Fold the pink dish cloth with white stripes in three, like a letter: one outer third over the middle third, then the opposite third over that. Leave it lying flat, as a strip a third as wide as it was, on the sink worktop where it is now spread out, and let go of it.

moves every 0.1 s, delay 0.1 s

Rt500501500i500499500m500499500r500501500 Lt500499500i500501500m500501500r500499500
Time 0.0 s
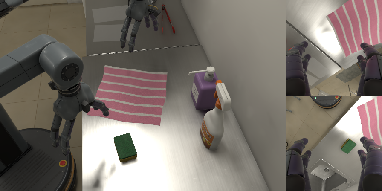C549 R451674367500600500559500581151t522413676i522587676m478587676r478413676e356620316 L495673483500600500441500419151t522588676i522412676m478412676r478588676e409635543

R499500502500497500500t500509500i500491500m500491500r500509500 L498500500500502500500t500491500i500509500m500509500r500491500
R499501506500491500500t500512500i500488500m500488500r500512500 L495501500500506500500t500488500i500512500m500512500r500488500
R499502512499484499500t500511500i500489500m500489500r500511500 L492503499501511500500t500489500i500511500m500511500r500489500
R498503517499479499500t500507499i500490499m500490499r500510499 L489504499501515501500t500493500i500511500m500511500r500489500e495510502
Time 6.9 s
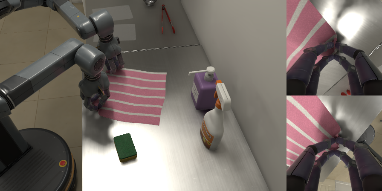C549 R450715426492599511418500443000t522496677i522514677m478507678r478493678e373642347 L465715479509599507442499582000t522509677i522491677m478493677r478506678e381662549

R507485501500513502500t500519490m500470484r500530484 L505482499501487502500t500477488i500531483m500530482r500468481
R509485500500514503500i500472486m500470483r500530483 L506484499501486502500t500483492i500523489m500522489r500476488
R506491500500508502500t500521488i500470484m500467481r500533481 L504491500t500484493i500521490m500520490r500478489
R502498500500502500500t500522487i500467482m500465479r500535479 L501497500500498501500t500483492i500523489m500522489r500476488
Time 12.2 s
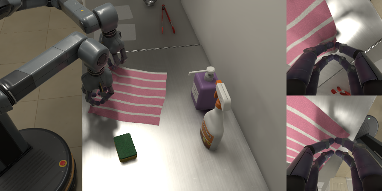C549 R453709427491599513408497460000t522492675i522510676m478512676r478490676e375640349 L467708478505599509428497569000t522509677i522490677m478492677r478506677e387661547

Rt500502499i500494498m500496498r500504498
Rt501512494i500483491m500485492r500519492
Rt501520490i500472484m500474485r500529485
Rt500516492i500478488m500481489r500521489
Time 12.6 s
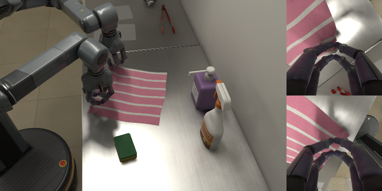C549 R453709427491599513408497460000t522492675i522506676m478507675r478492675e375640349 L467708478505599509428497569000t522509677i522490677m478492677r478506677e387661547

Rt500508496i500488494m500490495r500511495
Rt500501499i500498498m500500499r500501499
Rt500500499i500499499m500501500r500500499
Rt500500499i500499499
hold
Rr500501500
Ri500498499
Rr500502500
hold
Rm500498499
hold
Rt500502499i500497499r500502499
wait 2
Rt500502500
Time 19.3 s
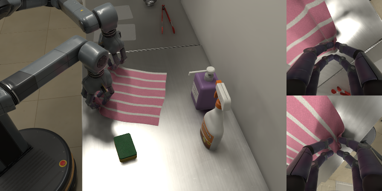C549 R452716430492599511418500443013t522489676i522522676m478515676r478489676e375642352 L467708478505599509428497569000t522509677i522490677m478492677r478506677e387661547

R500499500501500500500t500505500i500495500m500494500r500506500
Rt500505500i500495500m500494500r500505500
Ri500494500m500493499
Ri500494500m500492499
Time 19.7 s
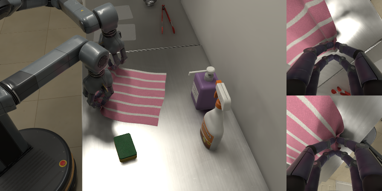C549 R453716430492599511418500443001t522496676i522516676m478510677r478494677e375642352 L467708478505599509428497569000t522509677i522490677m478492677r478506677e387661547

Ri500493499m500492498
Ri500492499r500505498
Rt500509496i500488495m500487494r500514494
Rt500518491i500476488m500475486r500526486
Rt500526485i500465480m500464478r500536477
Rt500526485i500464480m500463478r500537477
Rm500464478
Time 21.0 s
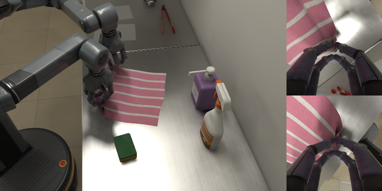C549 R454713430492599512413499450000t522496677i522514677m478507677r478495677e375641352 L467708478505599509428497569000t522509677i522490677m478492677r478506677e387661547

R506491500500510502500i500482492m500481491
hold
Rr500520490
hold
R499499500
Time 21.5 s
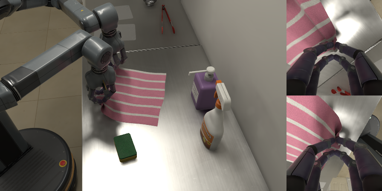C549 R456710430491599513408497460000t522496677i522514677m478508677r478494677e376640354 L467708478505599509428497569000t522509677i522490677m478492677r478506677e387661547

R496497503500503500500 L501498502500503500500
R492494507500507500500e499497495 L501497505500506500500
R488492512500509500500e499494494 L501496508500509500500
R486493515500509500500 L502495509500510500500e494499503
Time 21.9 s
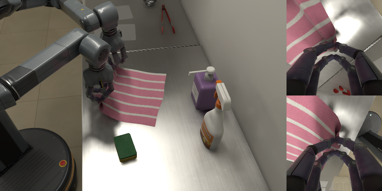C549 R453708432492599514406497467000t522496677i522514677m478508677r478494677e376640353 L467707480505599509433497574000t522509677i522490677m478492677r478506677e386661547

R485496517500510500500t500515493i500479491m500478489r500521489 L503497510500510500500
R485499518500512500500t500513493i500481492m500480490r500520490 L504499511501511500500
R485500519501512501500t500515493i500479491m500479490r500521489 L504500511501512500500
R485500520501511501500t500517491i500476489m500475487r500525487 L505500509500512500500
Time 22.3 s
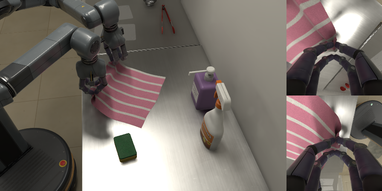C549 R447707440495599515401497483000t522496677i522514677m478508677r478494677e375639352 L469706485507599508446497584000t522509677i522490677m478492677r478506677e384661548

R487500519500510500500t500516492i500478490m500477488r500523488 L505500508500511500500t500484493i500521490m500520490r500478489
R489500517500510500500t500513493i500481492m500480490r500520490 L504500507500509500500t500485494i500519491m500519491r500480490
R491499513500508500500 L503500505500507500500
R494499510500506500500 L502499503500506499500
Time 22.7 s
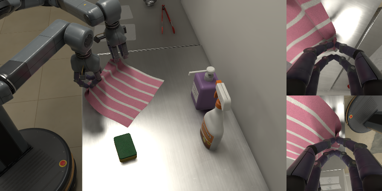C549 R442707448497599516400497499000t522496677i522514677m478508677r478494677e376640353 L471706488508599507460497591000t522509677i522490677m478492677r478506677e382662549

R497500505 L501499502i500520491
hold
hold
hold
Rt500514494
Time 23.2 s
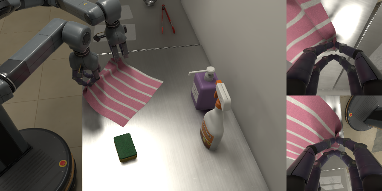C549 R440707450498599516400497503000t522495677i522514677m478508677r478494677e376640354 L471706489509599506463497593000t522508677i522490677m478492677r478506677e381662549

hold
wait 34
R506499497501512502500 L504498497502491502500
R512498493501523503500 L509496494503481503500
R516498490501526504500t500515493i500479491m500478490r500521489e500498499 L512493491503476502500t500485493i500522490m500520490r500478489e531485495
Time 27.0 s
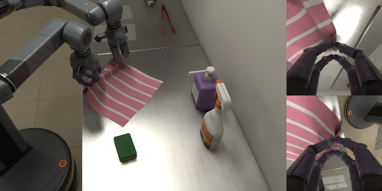C549 R442706450498599517401495515000t522496677i522514677m478508677r478494677e376640353 L472706488507599509455495589000t522508677i522490677m478492677r478506677e383661548

R517497489501525505500t500517491i500476489m500475487r500525487e501497500 L513492491504476502500t500483491i500525488m500524488r500475487e531481495
R517496488501524505500t500519490i500473487m500472485r500528485e501499502 L513493490504476502500t500480490i500528486m500527486r500472485
R516497488500524504500t500521488i500470485m500469483r500531482e501499502 L513495490504476501500t500478488i500531483m500530483r500469482
R516500488500524504500t500523487i500467483m500466480r500533480e501499502 L513498490505476501500t500476487i500534481m500533481r500466480
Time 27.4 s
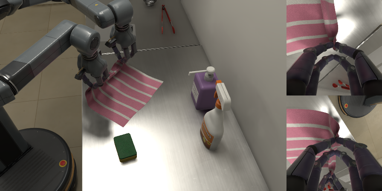C549 R450705445498598519415488551000t522496677i522514677m478508677r478495677e376640354 L478703484499599516426488566000t522508677i522490677m478493677r478506677e397654546

R516503487500524505500t500525485i500464480m500464477r500536477 L512502489505475501500t501474485i500537479m500535478r500464477
R515505487499524506500 L512506489505475501500
R513508487499524506500m500464478 L511508491505476500500
R511510488498524505500 L508510493506476500500
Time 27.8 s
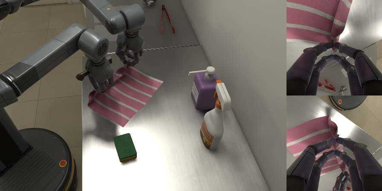C549 R456706439496598519440483578000t521496677i522514677m478507677r478495677e376640355 L483704480489597523407482532000t522508677i522490677m478493677r478505677e411641541

R509511490498524505500 L506511493506477500500
R507511492498522505500 L504512494505479499500
R505512493498519505500e501501506 L501512496505481499500
R502509496499515504500 L499510498504485500500
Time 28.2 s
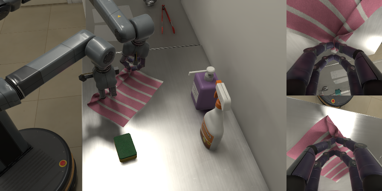C549 R460712435495598518472481594000t521496677i522514677m478507677r478495677e377642358 L485710477481595527402481497000t522508677i522490677m478493677r478505677e420627535

R501506498499511503500 L499507499502489500500
R500503499i500465481 L499503499501494499500t500476487i500533481m500532481r500467480
Rt501523487i500468483m500467481r500533480 Lt500482491i500525488m500524488r500475487
R499500500500500500500t501525486i500465481m500464479r500536478 Lt500486493i500520491m500518491r500481490
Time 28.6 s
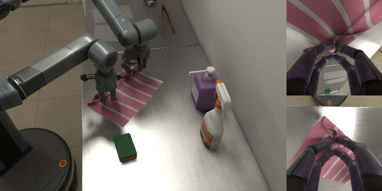C549 R461714434493598518486482597000t521496676i522514676m478507677r478495677e377643360 L485712477477593527403482483000t522508677i522490677m478493677r478505677e424623531

Rt501520489i500472486m500471484r500529483
Rt500514494i500480492m500480491r500521490 Lm500519491
Rt500513494i500481492m500481491r500520490
L500500500
Rr500520490
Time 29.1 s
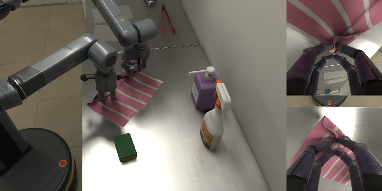C549 R461714434493598517486482597000t522496677i522515677m478508677r478494677e377643360 L485712477478594527403482483000t522509677i522490677m478492677r478506677e423623531

hold
hold
hold
hold
hold
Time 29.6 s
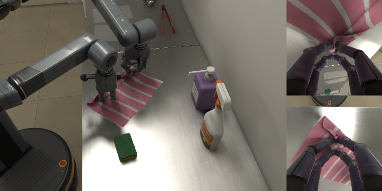C549 R461714434493598517486482597000t522496677i522515677m478508677r478494677e377643360 L485712477478594527403482483000t522509677i522490677m478492677r478506677e424623531

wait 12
Rm500480490
hold
hold
hold
hold
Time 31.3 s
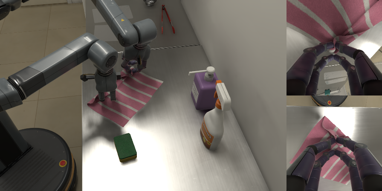C549 R461714434493598517486482597000t522496677i522515677m478508677r478494677e377643360 L485712477478594527403482483000t522509677i522490677m478492677r478506677e424623531

hold
hold
hold
hold
hold
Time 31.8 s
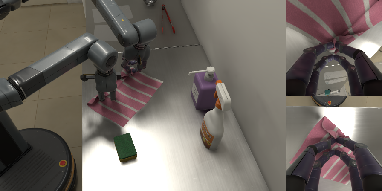C549 R461714434493598517486482597000t522496677i522515677m478508677r478494677e377643360 L485712477478594527403482483000t522509677i522490677m478492677r478506677e424623531

hold
hold
hold
hold
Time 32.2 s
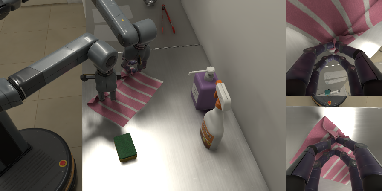C549 R461714434493598517486482597000t522496677i522515677m478508677r478494677e377643360 L485712477478594527403482483000t522509677i522490677m478492677r478506677e424623531

hold
hold
hold
hold
hold
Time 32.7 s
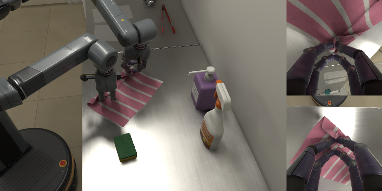C549 R461714434493598517486482597000t522496677i522515677m478508677r478494677e377643360 L485712477478594527403482483000t522509677i522490677m478492677r478506677e424623531

hold
hold
hold
R500499499t500507496i500486494m500487493r500513493
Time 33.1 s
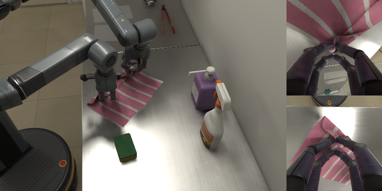C549 R461714434493598517486482597000t522496677i522515677m478508677r478494677e377643360 L485712477478594527403482483000t522509677i522490677m478492677r478506677e424623531

Rt500491498i500499497m500503497r500495497
Rt500479500i500511499m500517499r500481499
Rt500479500i500515500m500519500r500479500
Rt500485500i500513501
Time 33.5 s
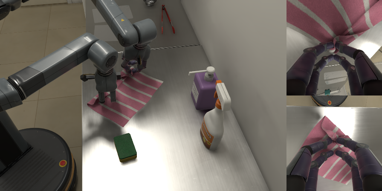C549 R461714434493598517486482597018t522482676i522519675m478516676r478484676e377643359 L485712477478594527403482483000t522509677i522490677m478492677r478506677e424623531

hold
hold
R500499500
R500497500
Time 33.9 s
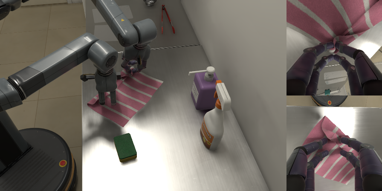C549 R461714434493598517486482597037t522472675i522528676m478527676r478472677e377643359 L485712477478594527403482483000t522509677i522490677m478492677r478506677e424623531

R499495499
R498491499498500498500
R497487498497500495500
R496486498496500494500
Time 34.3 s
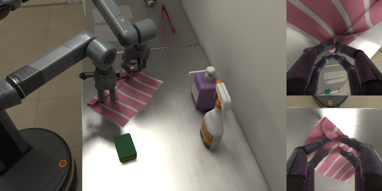C549 R460711434495599516486484598037t522472675i522528676m478527676r478472677e377642359 L485712477478594527403482483000t522509677i522490677m478492677r478506677e424623531

R495486498496500494500
R495486498495500494500
R496486498495500495500
R497491499497500497500
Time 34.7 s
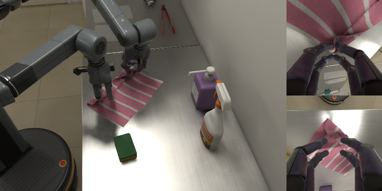C549 R459705432505599509485492598037t522472675i522528676m478527676r478472677e376638353 L485712477478594527403482483000t522509677i522490677m478492677r478506677e424623531

R499496499
hold
hold
hold
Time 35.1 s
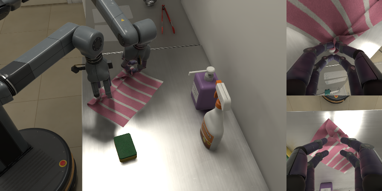C549 R459703432507600507485494599037t522472675i522528676m478527676r478472677e376636352 L485712477478594527403482483000t522509677i522490677m478492677r478506677e424623531

R499500500
hold
hold
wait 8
R500500500500499499500
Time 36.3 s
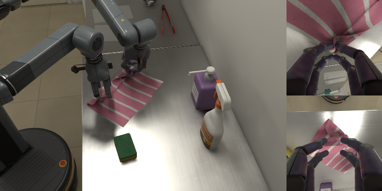C549 R458703432506600507485494599037t522472675i522528676m478527676r478472677e376636352 L485712477478594527403482483000t522509677i522490677m478492677r478506677e424623531

R499500501501493497500e498496493
R497501501502486496500
R496501502502483495500
R497501502501484495500
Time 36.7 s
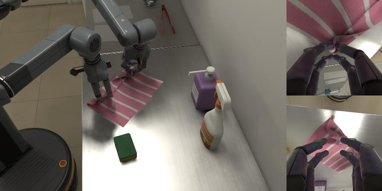C549 R458704433510599510470493595037t522472675i522528676m478527676r478472677e375636349 L485712477478594527403482483000t522509677i522490677m478492677r478506677e424623531

R497501502501484495500
R497501502502483495500
R497501501502483495500
R497501502502483495500
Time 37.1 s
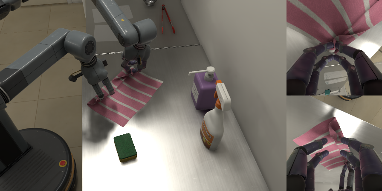C549 R457704434514598515447495584037t522472675i522528676m478527676r478472677e373637345 L485712477478594527403482483000t522509677i522490677m478492677r478506677e424623531

R497502502502484495500
R497501502502484494500
R497501501502483494500
R497503501501484495500
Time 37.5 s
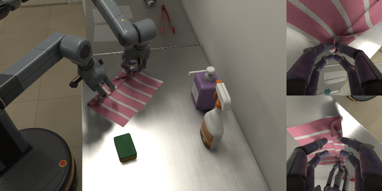C549 R456704435518596522427498568037t522472675i522528676m478527676r478472677e371639340 L485712477478594527403482483000t522509677i522490677m478492677r478506677e424623531

R498507501501491498500
R499512501e499502499
R500515500500500500500
R501514500
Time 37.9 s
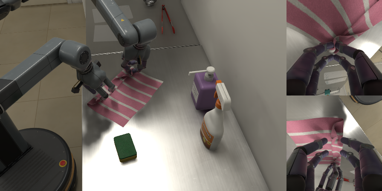C549 R455709436518595525419500559037t522472675i522528676m478527676r478472677e370641338 L485712477478594527403482483000t522509677i522490677m478492677r478506677e424623531

R500508500
hold
hold
hold
Rt500504500i500495500m500494499r500506499
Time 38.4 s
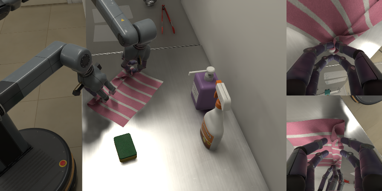C549 R455711436518595525419500559037t522472675i522528676m478527676r478472677e370642339 L485712477478594527403482483000t522509677i522490677m478492677r478506677e424623531

R500500499
Rt500504500i500495500r500506499
Rt500504500i500495500m500495500r500505500
Rt500504500i500495500r500504500
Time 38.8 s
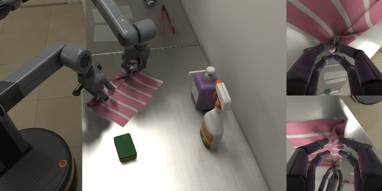C549 R455712435518595525419500559027t522476675i522523676m478522676r478478676e370642339 L485712477478594527403482483000t522509677i522490677m478492677r478506677e424623531

Rt500504500i500495500m500496500r500504500
Rt500504500i500495500m500495500r500505500
Rt500504500i500495500
Rt500504500i500495500m500496500r500504500
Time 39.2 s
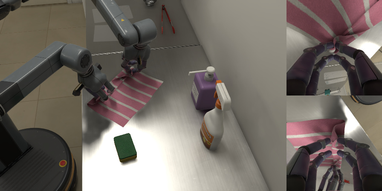C549 R455712435518595525419500559016t522482675i522517676m478516676r478484676e370642339 L485712477478594527403482483000t522509677i522490677m478492677r478506677e424623531

Rt500504500i500495500m500495500r500505500
Rt500504500i500495500
Rt500504500i500495500m500495500r500505500
Rt500504500i500495500m500495500r500505500
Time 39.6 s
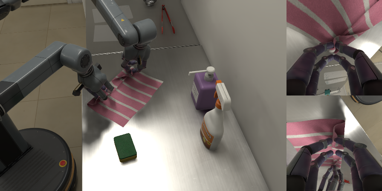C549 R455712435518595525419500559005t522487675i522511676m478512676r478489676e370642339 L485712477478594527403482483000t522509677i522490677m478492677r478506677e424623531

Rt500504501i500495500m500495500r500505500
Rt500504501i500495500m500495500r500505500
Rt500505500i500493500m500494500r500506500
Rt500507499i500493499m500493499r500507499
Rt500505498i500493497m500495498r500505498
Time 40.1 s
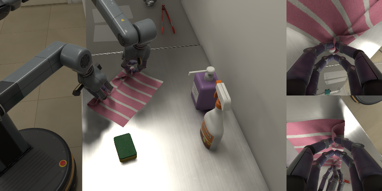C549 R455712435518595525419500559000t522489678i522509678m478508678r478492678e370642339 L485712477478594527403482483000t522509677i522490677m478492677r478506677e424623531

Rt500515493i500480490m500481491r500519491
Rt500523488i500468482m500470483r500530483
Rt500528485i500461477m500464478r500536478
Rr500536478
Ri500462477
R500500499
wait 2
R500500500
R501500499
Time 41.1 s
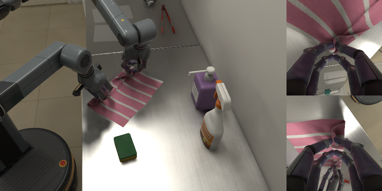C549 R455712435518595525419500559000t522490677i522508678m478506677r478494677e370642339 L485712477478594527403482483000t522509677i522490677m478492677r478506677e424623531

hold
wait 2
R500500499
hold
hold
